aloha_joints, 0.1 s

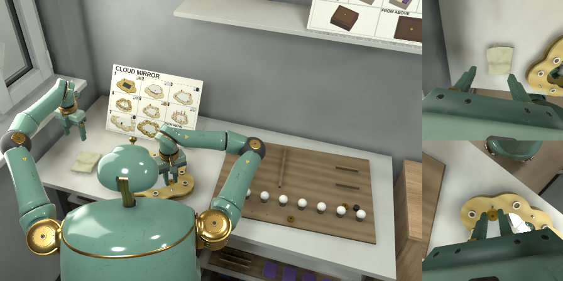R joints 128 34 -84 120 -110 118 -156, 454 -108 89, -1 -1 -100, -41 91 0, 23. L joints 147 28 -125 61 -91 111 -39, 674 269 141, 0 -1 -100, -46 -89 0, 70. Torso joints 105. Base. Camera -585 -162 1163, 76 -7 -65, -7 -100 2
[2.561, 0.484, -2.185, 1.064, -1.591, 1.929, -0.687, 0.63, 2.242, 0.593, -1.472, 2.102, -1.927, 2.062, -2.717, 0.21, 0.105, 0.000, 0.000, 0.000]

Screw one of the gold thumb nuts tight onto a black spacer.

[2.561, 0.484, -2.185, 1.065, -1.591, 1.929, -0.687, 0.63, 2.222, 0.598, -1.479, 2.122, -1.941, 2.045, -2.698, 0.00, 0.105, 0.000, 0.000, 0.000]
